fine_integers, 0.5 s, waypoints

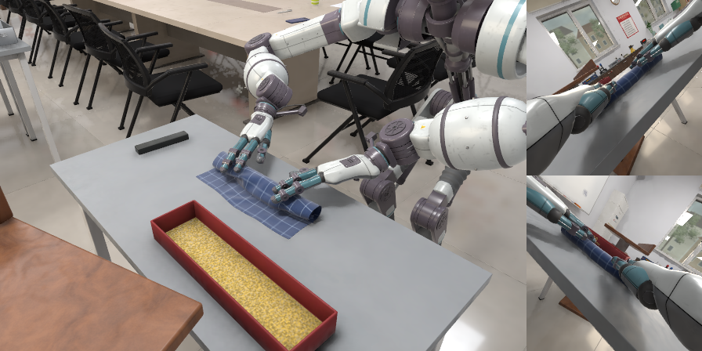R 710 -170 753, 35 15 -92, 86 34 38, 35, tips 73 128 92, 38 177 120, 6 189 126. L 700 69 754, 36 -15 -92, -86 35 -39, 35, tips 72 -128 92, 38 -177 119, 7 -189 126. Base. Camera 1302 581 1363, -54 -64 -55, -76 65 -2
70990,-16975,75287,16162,23912,4827,3463,7262,12795,9188,3779,17666,11988,635,18930,12607,70019,6915,75380,-16105,23907,-4814,3481,7225,-12780,9179,3775,-17654,11941,666,-18949,12613,0,0,0

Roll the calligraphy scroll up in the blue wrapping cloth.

72674,-17143,74528,16218,23949,4707,3356,7234,12849,9200,3745,17532,12173,622,18897,12637,71643,6863,74739,-16123,23970,-4680,3341,7233,-12775,9180,3782,-17359,12245,664,-18905,12609,8,14,2
